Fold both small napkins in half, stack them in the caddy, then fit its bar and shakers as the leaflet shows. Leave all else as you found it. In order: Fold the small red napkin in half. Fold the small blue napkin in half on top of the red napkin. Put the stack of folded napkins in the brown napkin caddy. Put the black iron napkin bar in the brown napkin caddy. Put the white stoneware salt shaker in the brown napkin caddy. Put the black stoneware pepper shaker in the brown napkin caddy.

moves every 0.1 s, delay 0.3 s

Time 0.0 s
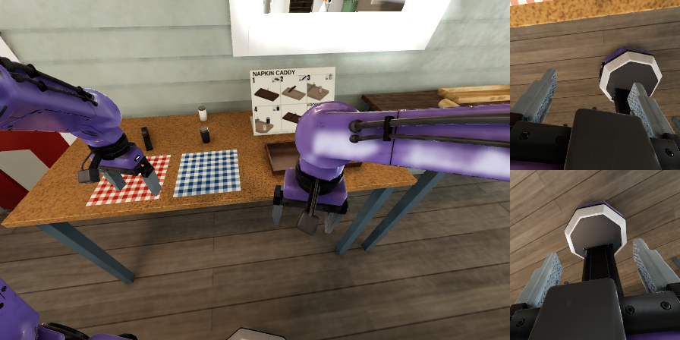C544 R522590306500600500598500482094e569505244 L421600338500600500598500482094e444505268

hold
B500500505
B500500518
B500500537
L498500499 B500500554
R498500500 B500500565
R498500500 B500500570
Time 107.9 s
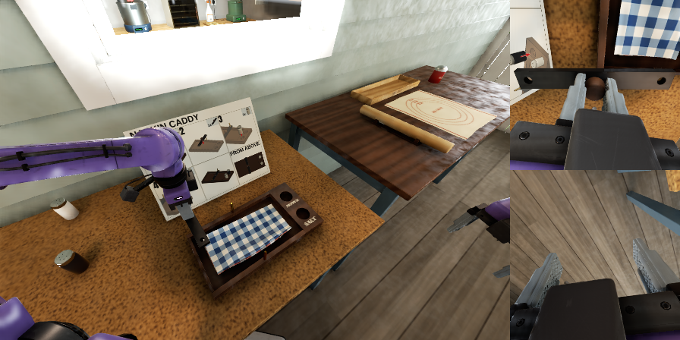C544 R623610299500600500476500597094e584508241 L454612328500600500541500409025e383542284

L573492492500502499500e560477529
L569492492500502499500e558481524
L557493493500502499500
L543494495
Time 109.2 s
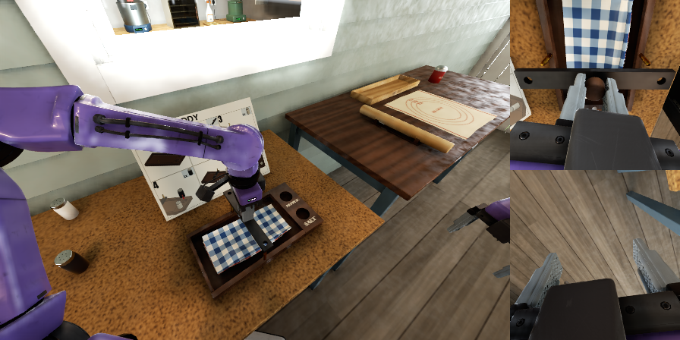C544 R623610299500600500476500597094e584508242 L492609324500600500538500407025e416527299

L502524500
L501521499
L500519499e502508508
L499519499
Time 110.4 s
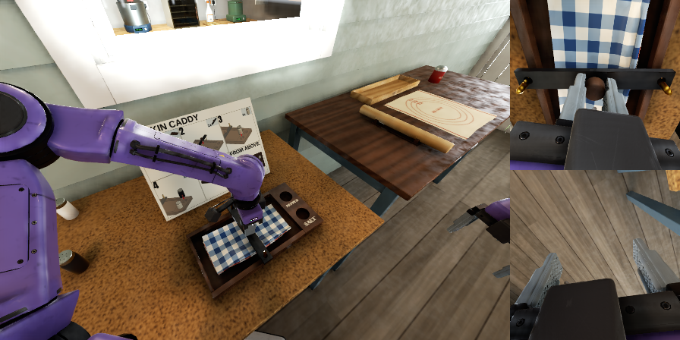C544 R623610299500600500476500597094e584508242 L493628324500600500538500408025e421532306

hold
hold
L500502500500500500523
hold
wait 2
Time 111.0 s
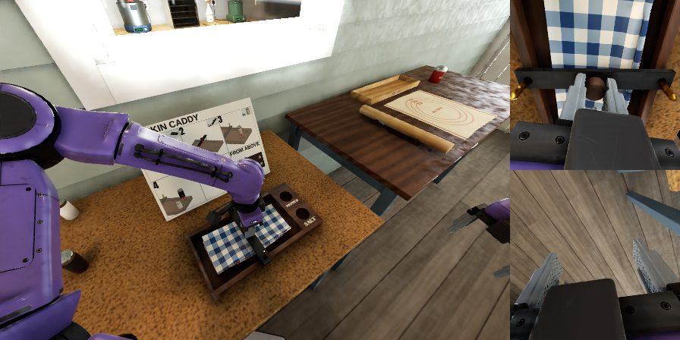C544 R623610299500600500476500597094e584508242 L493630324500600500538500408025e422533307

L500493500
L500481500e493496495
L490470502501498499524
L471463504501494499500
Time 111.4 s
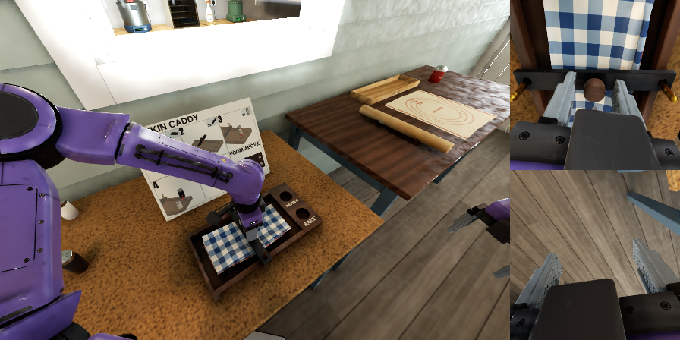C544 R623610299500600500476500597094e584508242 L493631324500600500538500408048e422533307

L448467508502490499500
L428476510502486499500e432503462
L416487512502484498500e424515457
L410493513503482498500e422527453
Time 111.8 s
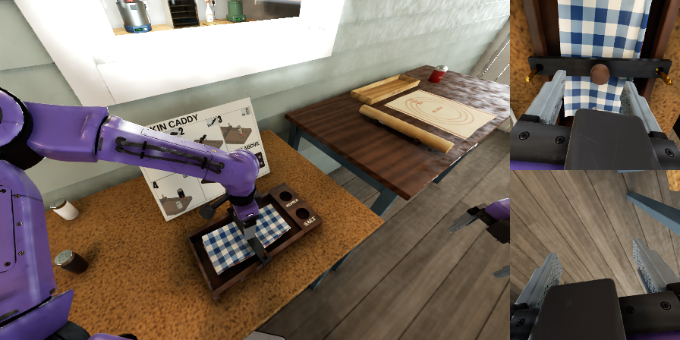C544 R623610299499600500476500597094e584508242 L488622325501600501541501409072e417531304

L409496513503482498500e425537449
L409497512503482499500e427558448
L410497511502482499500e432586450
L411498511502482499500e443611453
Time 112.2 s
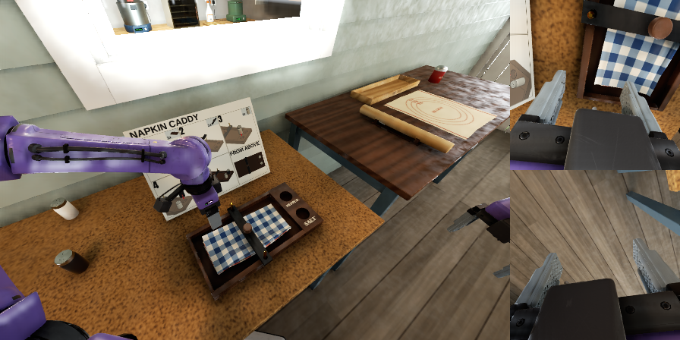C544 R623610299499600500476500597094e584508242 L464617330503600504556502417072e395534292

L410499511502481499500
L408500512503481499500e478597454
L406499511503480500500
L406498510503480500500
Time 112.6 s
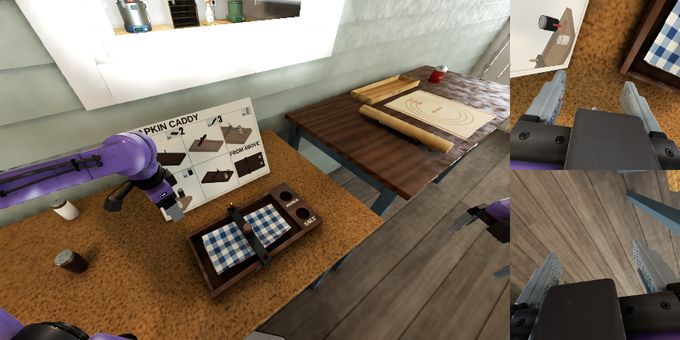C544 R623610299499600500476499597094e584508242 L436615334505600508571502429072e372557276

L405496510502480500500
L405496510502481499500
L405496511502481499500
L405496512502481499500
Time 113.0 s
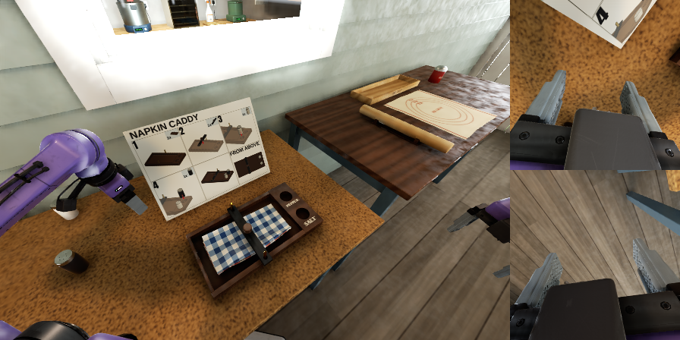C544 R623610299499600500476499597094e584508242 L408615338506599513584502445072e366585262

L406495513503481499500
L406494512503481499500
L410499511503482499500
L417508510503483500500e498487507
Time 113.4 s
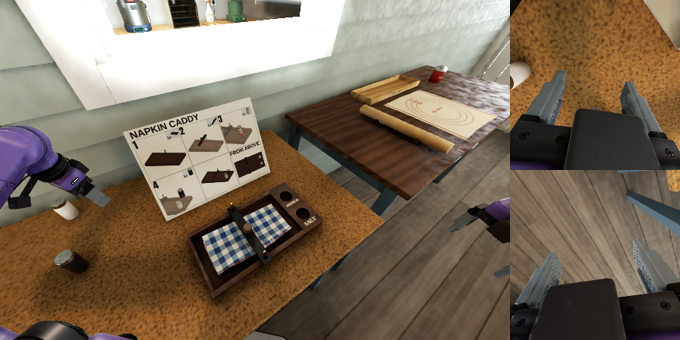C544 R623610299500600500476500597094e584508242 L379613342505599516593501463072e367592257

L435519508502486500500
L458528505
L479527502
L492519500
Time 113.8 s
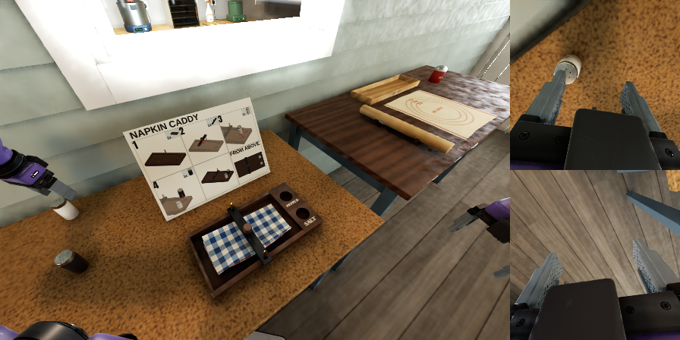C544 R623610299500600500476499597094e584508242 L352614346504598519598499481072e367590258

hold
L499503500
hold
hold
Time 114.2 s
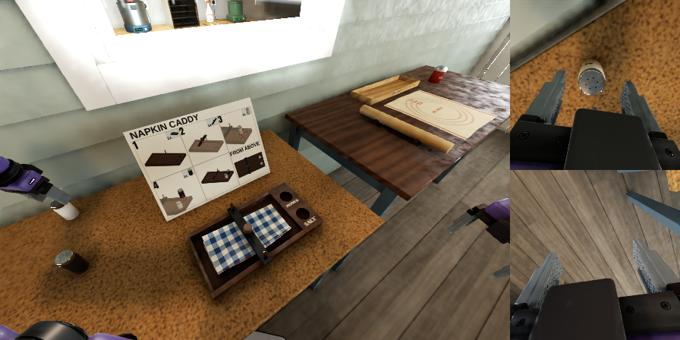C544 R623610299500600500476500597094e584508242 L345621347503598520599500487072e367589258

L498507503
L498515505
L498524505
L499530504
L499530502
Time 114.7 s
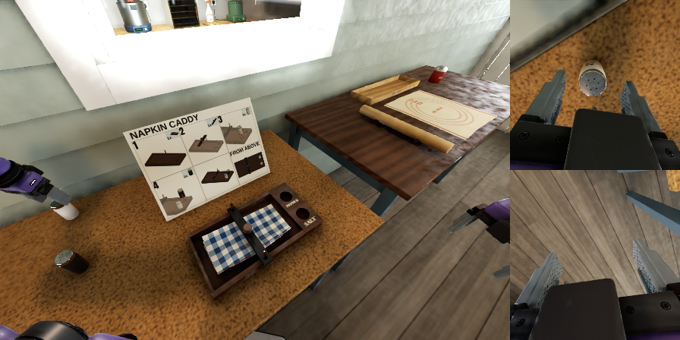C544 R623610299500600500476500597094e584508242 L344622347503598521599500487072e367590258

L500526501
L500517500
hold
hold
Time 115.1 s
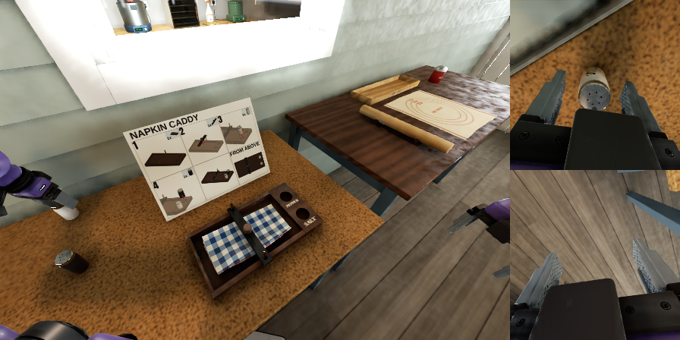C544 R623610299500600500476500597094e584508242 L344630349503598520599500487072e367590258

hold
L500500500
hold
L500500500500500500460
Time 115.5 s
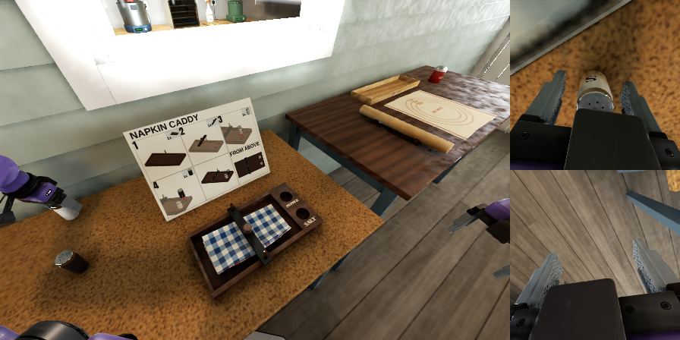C544 R623610299500600500476500597094e584508242 L344635349502598520599500487072e367591258

L500500500500500500460
L500500500500500500460
L500500500500500500490
L500493500500500500490
L500481501500500500490
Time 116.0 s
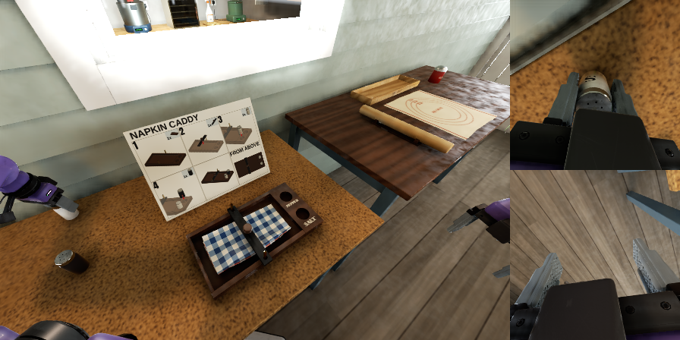C544 R623610299500600500476500597094e584508242 L344635349502598520599500487041e367591258

L513472499
L537470495
L561475490e502513485
L579484487500500500500e502514483
L587489486e502511485
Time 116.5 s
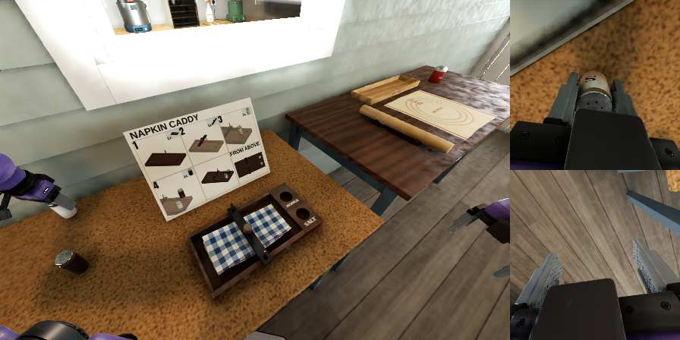C544 R623610299500600500476500597094e584508242 L344631349503598521599500487041e367590258

L590492486e500503489
L592493485e499497496
L593493484e498492502
L593493484
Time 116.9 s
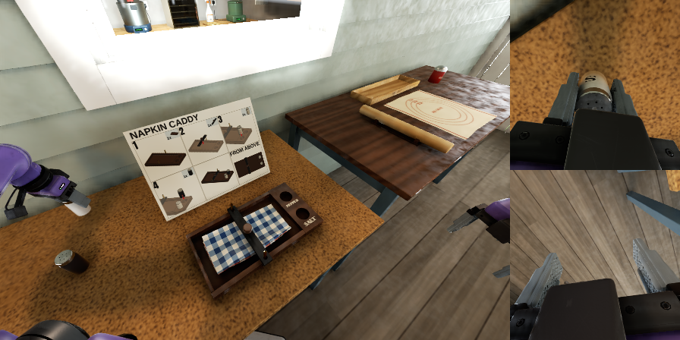C544 R623610299500600500476500597094e584508242 L365624346501598521599501487041e367594253

L592493484
L591493485
L592494485
L592494487
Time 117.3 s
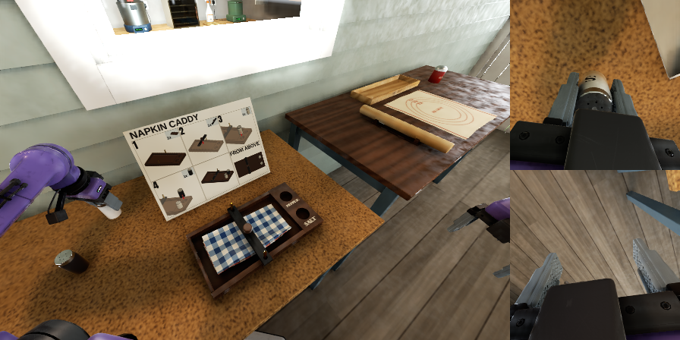C544 R623610299500600500476500597094e584508242 L393622341501598521599501487041e367592253

L592494489
L592494492
L593494493
L593493496
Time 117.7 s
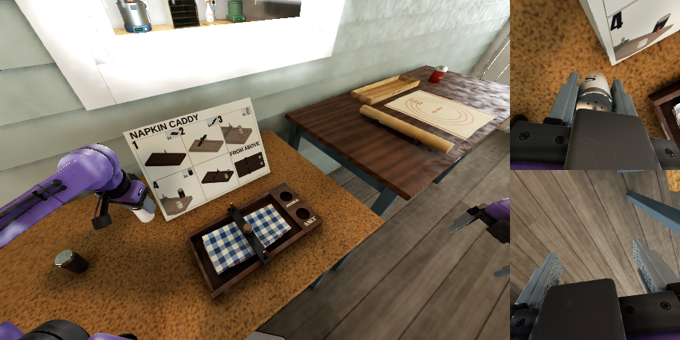C544 R623610299500600500476500597094e584508242 L421620336501598521599501487041e366581262

L594493500
L593493504e572442563
L594493507e579454557
L594493509e583466550
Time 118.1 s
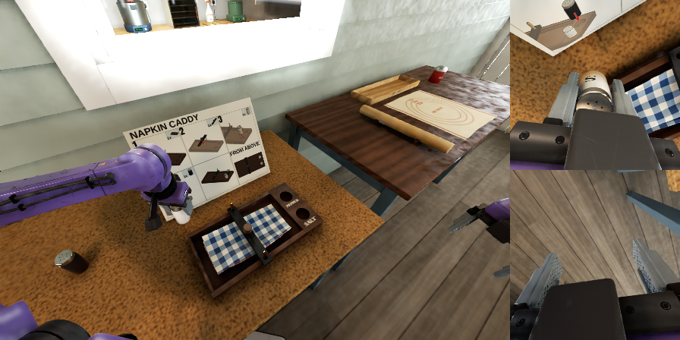C544 R623610299500600500476500597094e584508242 L449618334501598521599502487041e375559283

L594491511e586474542
L595491512e588482534
L595492512e589490527
L595493511e590498520
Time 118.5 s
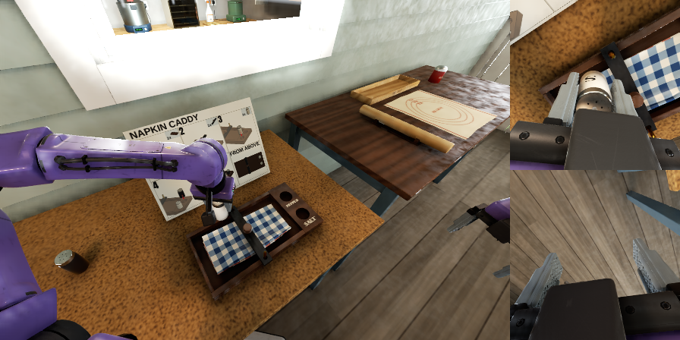C544 R623610299500600500476500597094e584508242 L477616336501598521599502487041e398542301

L596494512e590505514
L592498512e587511508
L585506511e581519504
L566516508
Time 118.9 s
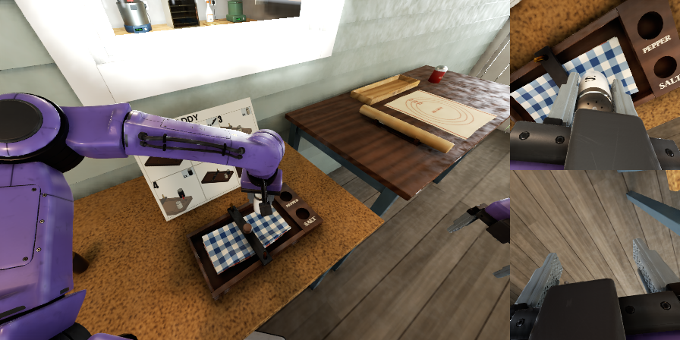C544 R623610299500600500476500597094e584508242 L506613339501598520599502487041e426538311

L541525505
L519526502
L506518501
hold
